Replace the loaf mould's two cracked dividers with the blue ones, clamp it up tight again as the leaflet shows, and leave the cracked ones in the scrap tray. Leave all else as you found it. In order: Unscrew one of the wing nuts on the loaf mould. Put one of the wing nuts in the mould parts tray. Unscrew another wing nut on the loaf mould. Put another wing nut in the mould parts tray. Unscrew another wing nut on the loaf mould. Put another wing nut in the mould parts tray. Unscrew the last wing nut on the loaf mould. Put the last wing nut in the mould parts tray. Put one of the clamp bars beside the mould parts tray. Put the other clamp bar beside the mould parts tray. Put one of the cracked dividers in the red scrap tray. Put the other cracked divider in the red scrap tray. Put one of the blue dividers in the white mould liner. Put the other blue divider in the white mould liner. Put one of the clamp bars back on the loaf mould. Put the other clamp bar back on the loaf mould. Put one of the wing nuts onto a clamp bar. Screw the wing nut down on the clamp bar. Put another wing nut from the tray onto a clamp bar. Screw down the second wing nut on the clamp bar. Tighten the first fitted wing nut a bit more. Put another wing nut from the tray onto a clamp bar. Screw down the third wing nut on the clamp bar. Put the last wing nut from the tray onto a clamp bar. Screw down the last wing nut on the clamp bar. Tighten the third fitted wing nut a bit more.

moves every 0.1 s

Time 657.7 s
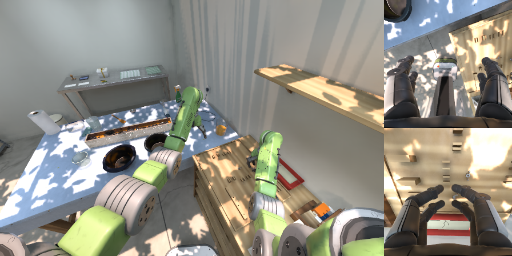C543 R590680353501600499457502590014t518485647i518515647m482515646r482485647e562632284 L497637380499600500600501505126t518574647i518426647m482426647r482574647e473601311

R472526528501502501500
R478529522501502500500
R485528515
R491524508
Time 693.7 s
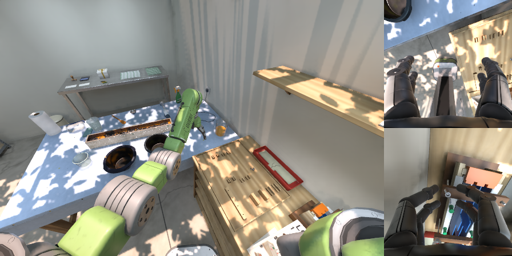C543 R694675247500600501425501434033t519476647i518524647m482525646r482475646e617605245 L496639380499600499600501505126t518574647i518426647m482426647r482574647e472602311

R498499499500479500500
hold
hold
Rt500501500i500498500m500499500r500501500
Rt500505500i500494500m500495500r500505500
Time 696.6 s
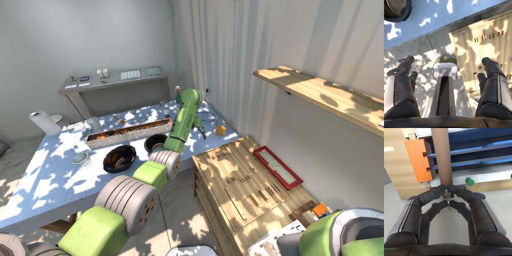C543 R694675247500600499478501598000t519490647i518506646m482509646r482493646e617609245 L496639380499600499600501505126t518574647i518426647m482426647r482574647e472602311

R497499499500557499500i500499500m500497499r500501499
R498499499501554500500t500503499m500498499
R498499499501547500500t500502499r500499500
R498499499500531500500i500499500
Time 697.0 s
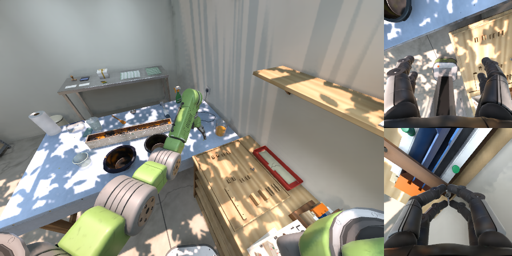C543 R694675247500600499552501586000t519490647i518506646m482509646r482492646e616611245 L496639380499600499600501505126t518574647i518426647m482426647r482574647e472602311

R498499499500513500500i500501500m500499499
R498499499t500501499m500499500
hold
Rt500501500i500499500m500499500
Ri500499500m500499500
Rt500500501i500501500m500500499
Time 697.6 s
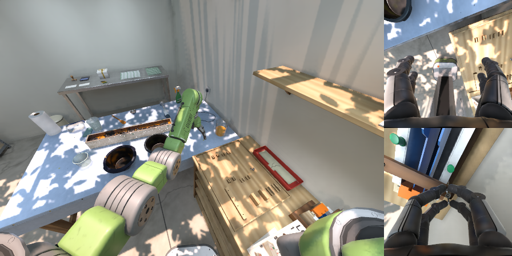C543 R694675247500600499561501579002t519490647i518508646m482511646r482492646e617611245 L496639380499600499600501505126t518574647i518426647m482426647r482574647e472602311

Rt500499500m500501500r500499500
Rt500498500i500503500m500502500r500497500
Rt500497499i500503500m500503500r500496500
Rt500495500i500506500m500505500r500494500
Rt500490500i500512500m500511500r500489501
Rt500489500i500514500m500512500r500488501
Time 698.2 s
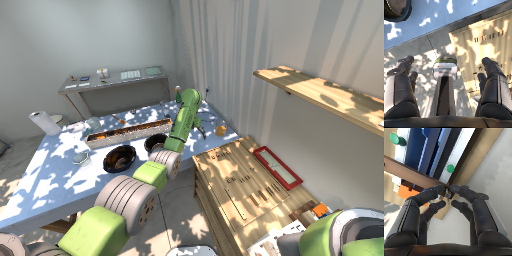C543 R694675247500600499561501579014t519484647i518513646m482516646r482486646e617611245 L496639380499600499600501505126t518574647i518426647m482426647r482574647e472602311

Rr500490501
hold
hold
R498499499500499500500
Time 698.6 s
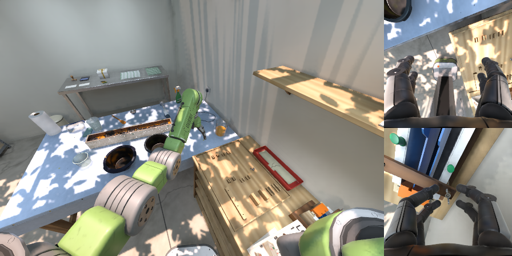C543 R694675247500600499561501579032t519476646i518524646m482524646r482476647e617611245 L496639380499600499600501505126t518574647i518426647m482426647r482574647e472602311

R498499499500486500500
R498498499500468500500
R498498499500454500500
R499498499500447500500
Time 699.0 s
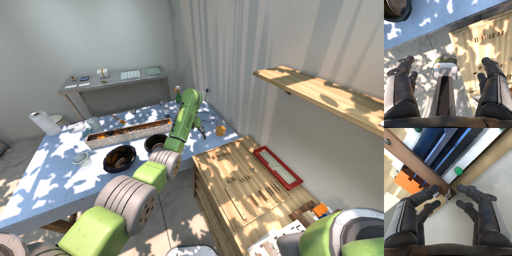C543 R694675247500600499535501594033t519476646i518524646m482525646r482476647e616610245 L496639380499600499600501505126t518574647i518426647m482426647r482574647e472602311

R499499499500443500500
R499499499500442500500
R498499499500443500500
R498498499501443500500
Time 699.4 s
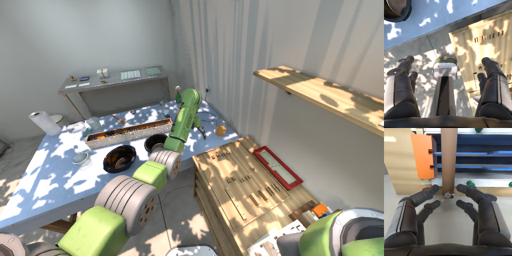C543 R694675247501600499447501585033t519476646i518524646m482525646r482476647e617609245 L496639380499600499600501505126t518574647i518426647m482426647r482574647e472602311

R498499499501442500500
R499498499500442500500
R498499499500443500500
R498499499500442499500
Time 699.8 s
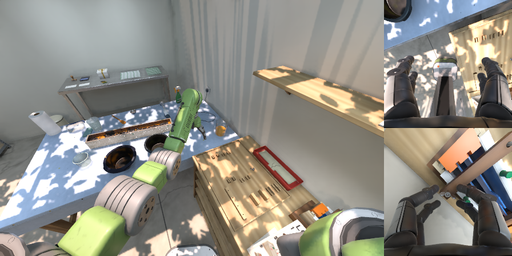C543 R694675247501600500404500528033t519476646i518524646m482525646r482476647e617608245 L496639380499600499600501505126t518574647i518426647m482426647r482574647e472602311

R498499499500442499500
R498499499500443500500
R499498499500447500500e503488500
R499499498500453500500
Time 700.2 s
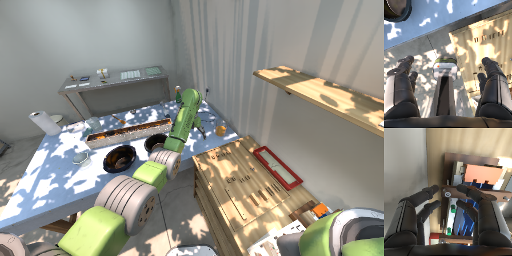C543 R694675247500600501420501441033t519476646i518524646m482525646r482476647e617606245 L496640380499600499600501505126t518574647i518426647m482426647r482574647e472602311

R498499498500469500500
R498499499
hold
R499498499500500500500
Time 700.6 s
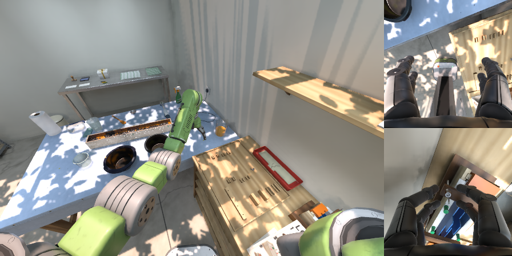C543 R694676247500600501439500421033t519476646i518524646m482525646r482476647e617605245 L496640380499600499600501505126t518574647i518426647m482426647r482574647e472602311

hold
R498499499
hold
R498496499t500501500i500499500m500499500r500502499 L499496498
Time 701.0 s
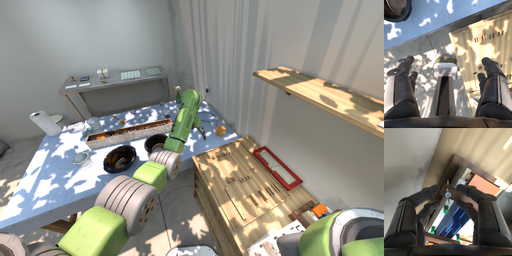C543 R694676247500600501439500421033t519476646i518524646m482525646r482476647e617605245 L496640380499600499600501505126t518574647i518426647m482426647r482574647e472602311

Rt500505500i500496500m500496500r500506499
Rr500505500
Rt500505500i500496500m500496500r500504500
Rt500505500i500496500m500496500r500504500
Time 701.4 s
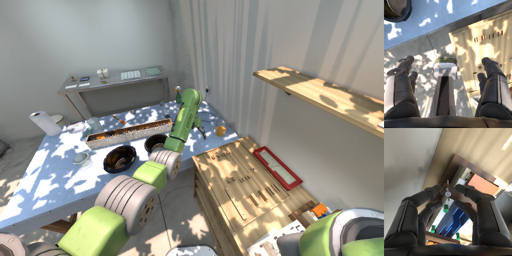C543 R694675247500600501439500421024t519481646i518521646m482521646r482481646e617605245 L496639380499600499600501505126t518574647i518426647m482426647r482574647e472602311

Rt500504500i500496500m500496500r500505500
Rt500504500i500496500m500496500
Rt500504500i500496500m500496500r500504500
Rt500504500i500496500m500496500r500505500
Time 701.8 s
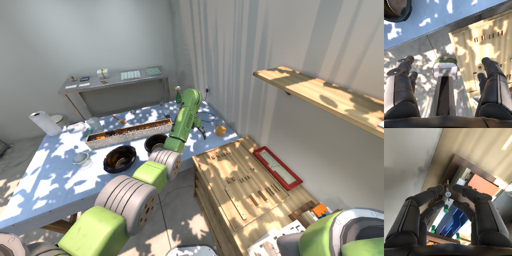C543 R694675247500600501439500421015t519486646i518516646m482517646r482485646e617605245 L496639380499600499600501505126t518574647i518426647m482426647r482574647e472602311

Rt500504500i500496500m500496500r500505500
Ri500496500m500496500
Ri500496500m500496500 L498499498
Ri500499500m500499500r500502500
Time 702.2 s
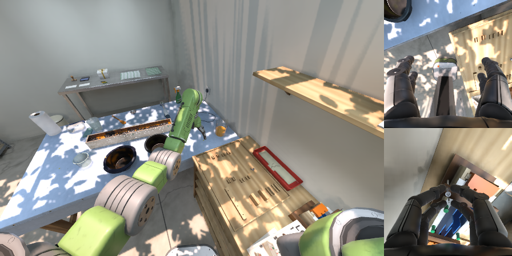C543 R694675247500600501439500421007t519489646i518512646m482512646r482490646e617605245 L496639380499600499600501505126t518574647i518426647m482426647r482574647e472602311

Rt500505498i500494497m500494497r500507497
R498499499501501500500t500509497i500490496m500490496r500512495
R498499499501514500500t500509496i500488495m500488495r500512494
R499499499500532500500m500490496r500509496
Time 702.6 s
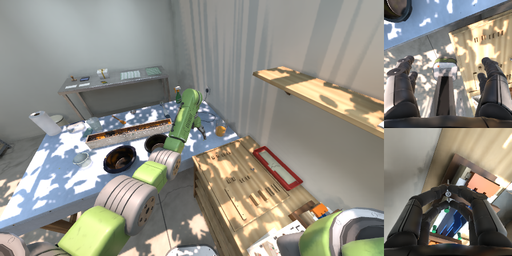C543 R694675247500600501433501426000t519492646i518507645m482509645r482495645e617605245 L496640380499600499600501505126t518574647i518426647m482426647r482574647e472602311

R498498498500546500500i500492497
R498498498500554500500
R498499498500557500500t500508497
R498499499499557500500
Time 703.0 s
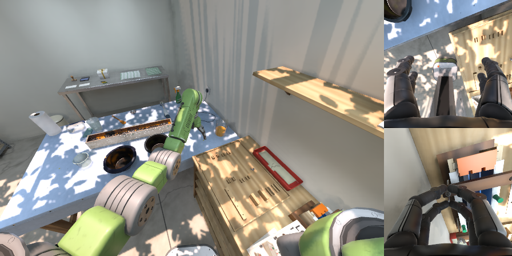C543 R694675247501600501401501489000t519492646i518507645m482509645r482495645e616607245 L496640380499600499600501505126t518574647i518426647m482426647r482574647e472602311

R498499499500557500500
R497499499500558500500t500507497i500494497m500493497r500507497
R497499498500558500500t500506497i500495498m500495498r500505498
R497499499500558500500t500505498i500497499m500496499r500504499
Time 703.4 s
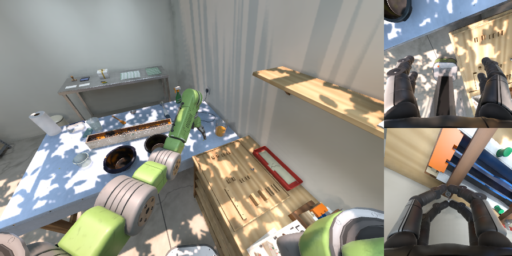C543 R694675247501600500425501566000t519492646i518507645m482509645r482495645e616609245 L496639380499600499600501505126t518574647i518426647m482426647r482574647e472602311

R497499499500558500500i500498499m500497499r500503499
R497499499500558500500t500504498
R497499500500558500500i500499499m500498499r500502499
R497499500501557500500t500503498r500501499
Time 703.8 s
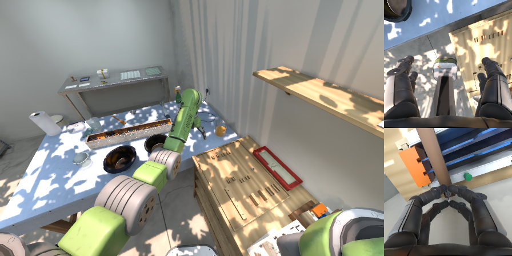C543 R694675246501600498499502600000t519491646i518508645m482509645r482494645e616610245 L496639380499600499600501505126t518574647i518426647m482426647r482574647e472602311

R497499500501553500500t500504498i500498499r500502499
R497499500501547500500t500506498i500495498m500495498r500505498
R497499500500531500500t500508496i500492496m500491496r500508496
R497499501500513500500r500509496
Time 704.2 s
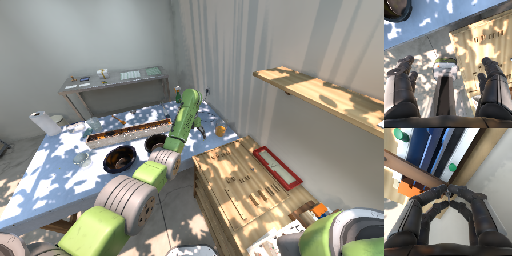C543 R694675246500600499559501581000t519492646i518507645m482509645r482495645e616611245 L496639381499600499600501505126t518574647i518426647m482426647r482574647e472602311

R498499501r500507497
Ri500492497r500508497
R498498499500500500500
hold
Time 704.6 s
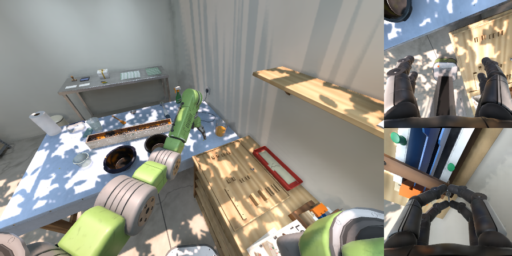C543 R694675246500600498562501579000t519492645i518507645m482509645r482495645e616611245 L496639381499600499600501505126t518574647i518426647m482426647r482574647e472602311

hold
hold
R498499499 L498496497
hold
L499498498
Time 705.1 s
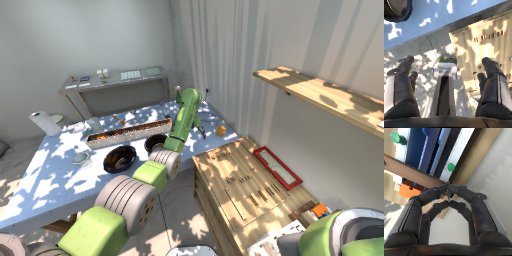C543 R694675246500600498562501579000t519492645i518507645m482509645r482495645e616611245 L496639380499600500600501505126t518574647i518426647m482426647r482574647e472602311

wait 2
Rt500504498i500495498m500495498r500504498 L498499498
Rt500501500i500499500m500499500r500501500
Rt500499500i500501500m500501500r500499500
Rt500498500i500502500m500502500r500498500
R498499499t500498500i500502500m500502500r500498500
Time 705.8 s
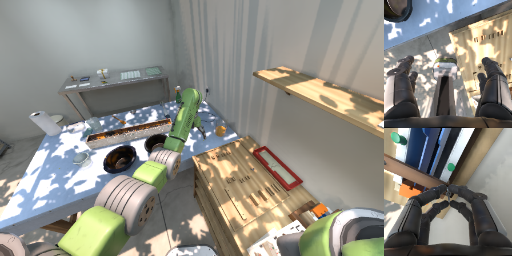C543 R694675246500600498562501579003t519490646i518509645m482511645r482494645e617611245 L496639380499600499600501505126t518574647i518426647m482426647r482574647e472602311

Rt500497500i500503500m500503500r500497500
Rt500492500i500509500m500509500r500489500
Rt500488500i500513501m500513501r500484501
Rt500489500i500512501m500510501
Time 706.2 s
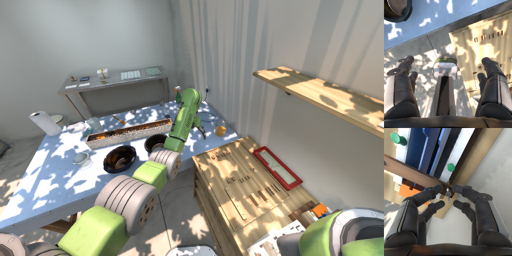C543 R694675246500600498561501579022t519480646i518518645m482520646r482482646e616611245 L496639380499600499600501505126t518574647i518426647m482426647r482574647e472602311

Rt500493501i500508501m500506501r500491501
Ri500504501
hold
R498498499500492500500r500499500
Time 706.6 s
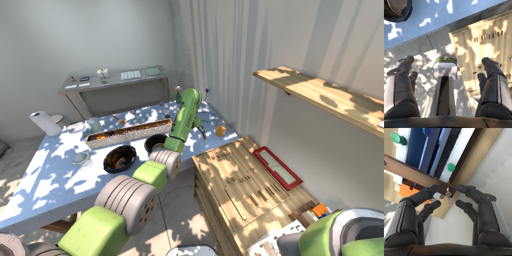C543 R694675246500600498561501579032t519476647i518524647m482524646r482477646e616611245 L496639380499600499600501505126t518574647i518426647m482426647r482574647e472602311

R498498500501475500500i500501500m500501500
R498500501501459500500
R498500500500449500500
R498499500500444500500
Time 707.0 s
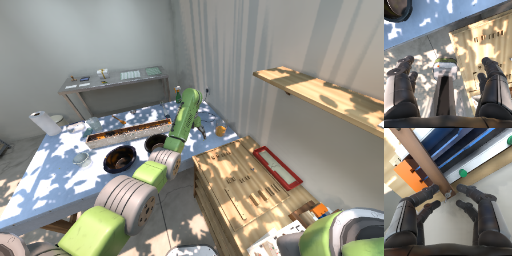C543 R694675247501600499505501600033t519476647i518525647m482524646r482476646e616611245 L496639380499600499600501505126t518574647i518426647m482426647r482574647e472602311

R498498499500442500500
R498499499500442500500
R499499499500443500500
R499499499500442500500
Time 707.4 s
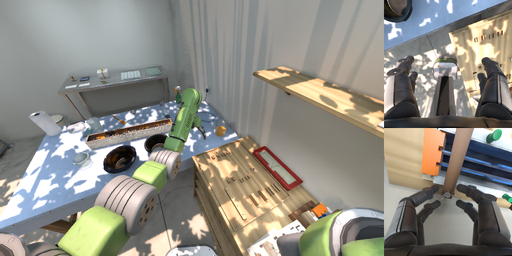C543 R694675247501600500429501571033t519476647i518525647m482524646r482476646e616609245 L496639380499600499600501505126t518574647i518426647m482426647r482574647e472602311

R499498499500442500500
R498499499500442500500
R498498499500443500500
R498499499500442500500
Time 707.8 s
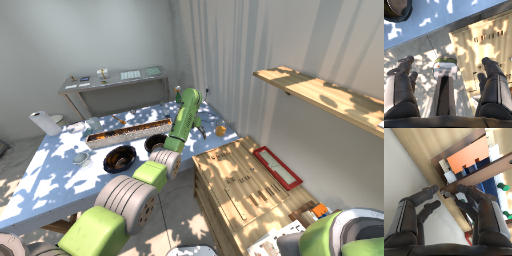C543 R694675247500600500400500495033t519476647i518525647m482525646r482476646e617608245 L496639380499600499600501505126t518574647i518426647m482426647r482574647e472602311

R498499499500442500500
R498499498501445500500
R498499498501450500500
R499498499500462499500
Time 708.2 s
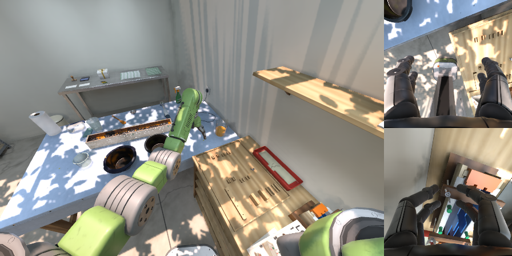C543 R694675247500600501431501427033t519476647i518525647m482525646r482476646e617606245 L496639380499600499600501505126t518574647i518426647m482426647r482574647e472602311

R498499499500481499500
R498499499500494500500
hold
hold
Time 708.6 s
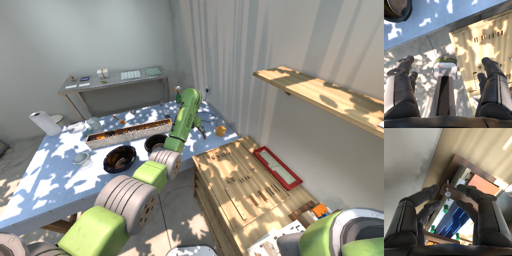C543 R694675247500600501439501421033t519476647i518525647m482525646r482476646e617605245 L496639380499600499600501505126t518574647i518426647m482426647r482574647e472602311

Rt500505500i500495500m500496500r500504500
hold
Rt500505500i500495500m500496500r500504500
Rt500505500i500495500m500496500r500504500
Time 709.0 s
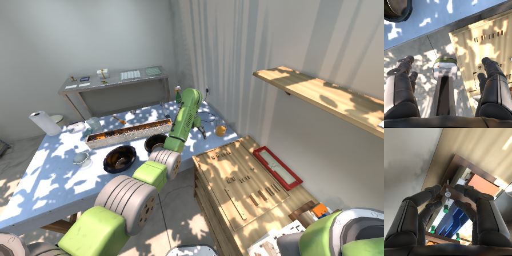C543 R694675247500600501439501421023t519481647i518520646m482521646r482480646e617605245 L496639380499600499600501505126t518574647i518426647m482426647r482574647e472602311

Rt500505500i500495500m500496500r500504500
Rt500505500i500495500m500496500r500504500
Rt500505500i500495500m500496500r500504500
Rt500505500i500495500m500496500r500504500
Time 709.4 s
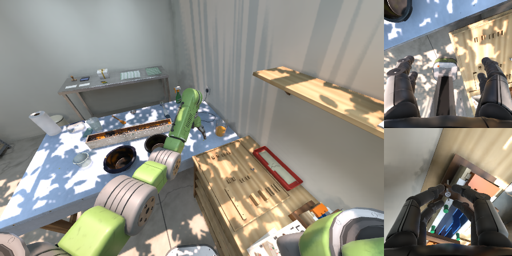C543 R694675247500600501439501421011t519487647i518514647m482516646r482484646e617605245 L496639380499600499600501505126t518574647i518426647m482426647r482574647e472602311

Ri500495500m500496500r500504500
Rm500496500r500504500
Rm500496500r500504500
Rt499503499i500496499m500497499r500503499
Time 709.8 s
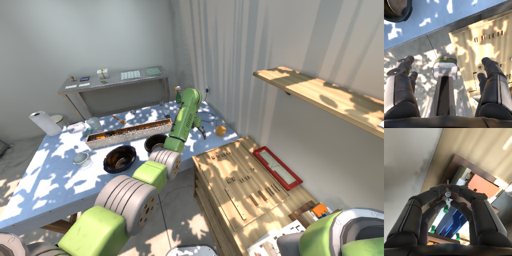C543 R694675247500600501439501421005t519490647i518510647m482512646r482489646e617605245 L496639380499600499600501505126t518574647i518426647m482426647r482574647e472602311

R499499499500508500500t499507497i500491496m500492497r500508497
R499499499500525500500t499500500i500500501m500498500r500501500
R498498499500541499500i500502501
R498498499500551499500t500499500i500503501m500500501
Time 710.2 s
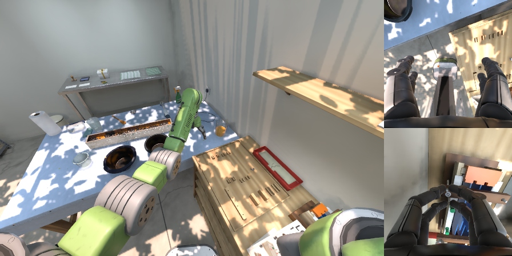C543 R694675247501600501412501452004t518489647i518509647m482511647r482491646e616606245 L496639380499600499600501505126t518574647i518426647m482426647r482574647e472602311

R498499499500556500500
R498499499500558500500t501502499i500501500
R498499499500557500500m500498500
R498500499500558500500t501503499
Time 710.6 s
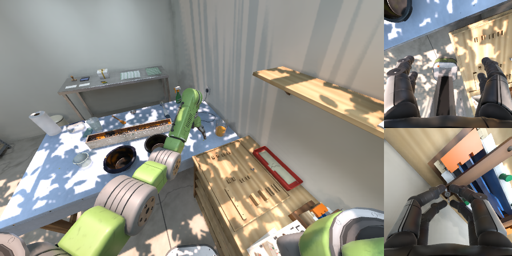C543 R694675247501600500405501532006t519488647i518510647m482511647r482491646e616609245 L496639380499600499600501505126t518574647i518426647m482426647r482574647e472602311

R498499499500558500500
R498499499500558500500t500504499
R498499499501558500500
R498498499501558500500
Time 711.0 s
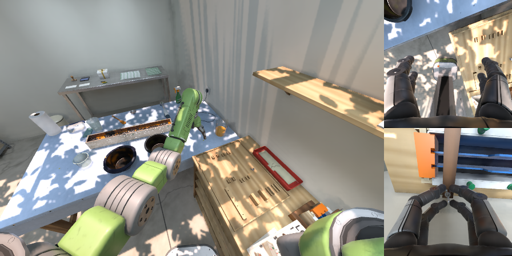C543 R694675247501600500461501592005t519490647i518510647m482510647r482491646e616610245 L496639380499600499600501505126t518574647i518426647m482426647r482574647e472602311

R498499499500557500500
R498499499500557500500t499503499m500499499
R499498499500555500500
R499498499500550500500
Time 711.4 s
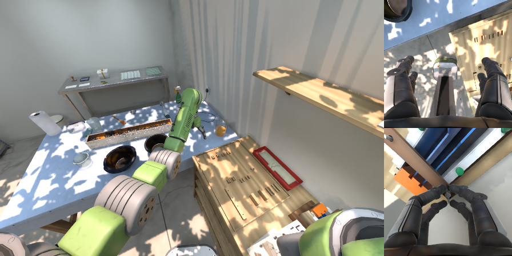C543 R694675247500600499539501592004t518490647i518510647m482510647r482491646e617611245 L496639380499600499600501505126t518574647i518426647m482426647r482574647e472602311

R499498499500538500500t500503499m500498499
R498499499500520500500
hold
hold
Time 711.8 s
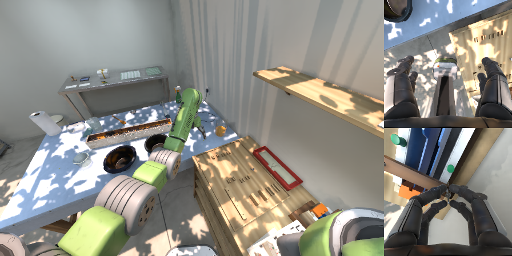C543 R694675247499600499561501579003t518491647i518510647m482510646r482491646e617611245 L496639380499600499600501505126t518574647i518426647m482426647r482574647e472602311

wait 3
R499500499t500502499
R499501499
hold
Rt500501499
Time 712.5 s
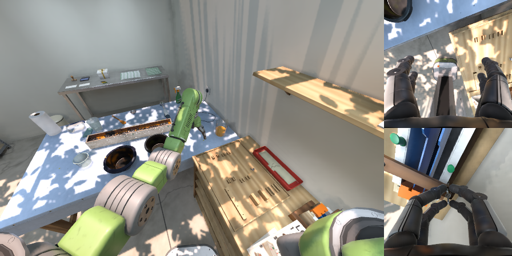C543 R694676247499600499561501579003t518491646i518510647m482509646r482491646e617610245 L496639380499600499600501505126t518574647i518426647m482426647r482574647e472602311

hold
Rt500496499i500504500m500503500r500495500
R498499499t500489499i500510500m500511500r500490500
Rt500482499i500514500m500516500r500486500
Rt500487501m500513501
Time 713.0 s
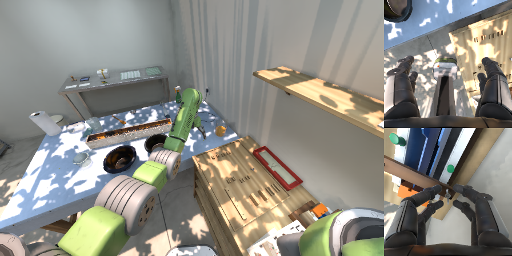C543 R694676247499600499561501579026t518478645i518520647m482520646r482480646e617611245 L496639380499600499600501505126t518574647i518426647m482426647r482574647e472602311

Rt500494501m500507500
Rt500500501
R498499499500494499500
R499499499500477499500
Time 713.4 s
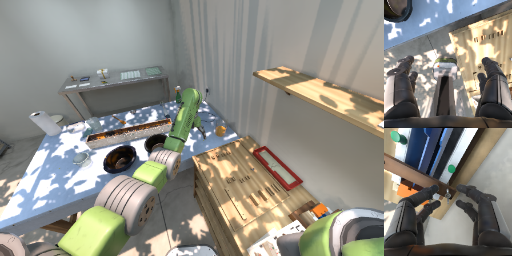C543 R694676247500600499555501583033t518475646i518524647m482524646r482476646e616611245 L496639380499600499600501505126t518574647i518426647m482426647r482574647e472602311

R499499499500461500500
R499498499500450500500
R498499499500445500500
R498499499500442500500
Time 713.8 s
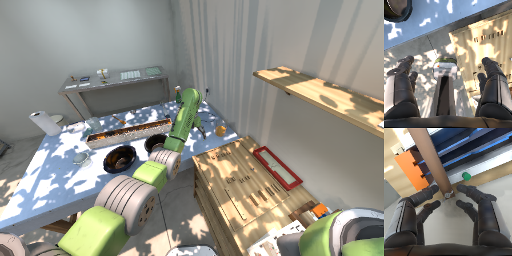C543 R694676247501600499486501599033t518475646i518525647m482524646r482476646e616610245 L496639380499600499600501505126t518574647i518426647m482426647r482574647e472602311

R498498499500442500500
R498499499500442500500
R498499499500442500500
R498499499500443500500
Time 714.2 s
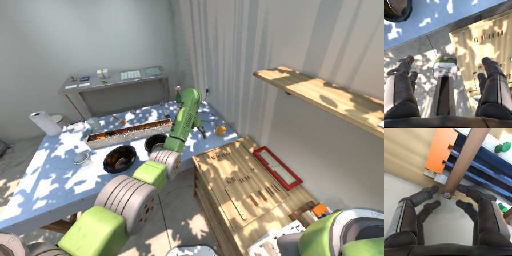C543 R694676247501600500417501556033t518475646i518525647m482524646r482476646e616609245 L496639380499600499600501505126t518574647i518426647m482426647r482574647e472602311

R498498499500443500500
R498499499500442500500
R499499499500442500500
R498499499500442500500
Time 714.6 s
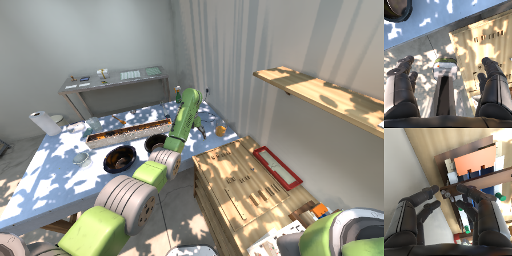C543 R694676247500600500403500475033t518475646i518525647m482524646r482476646e617608245 L496639380499600499600501505126t518574647i518426647m482426647r482574647e472602311

R499498499500445500500
R498499499500450500500
R498498499501460500500
R497499498501479500500
